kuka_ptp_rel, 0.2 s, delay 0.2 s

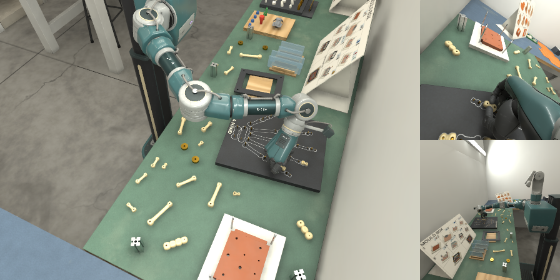R joints 77 39 -78 65 49 -110 132, 628 -356 26, 10 -3 -100, -34 -94 -1, 0, tips 18 35 106, 19 55 108, 6 44 66, -10 42 59, -21 41 53. Torso joints 652. Base. Camera 632 -919 877, -25 54 -80, 91 40 -1

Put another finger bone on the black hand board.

; hold
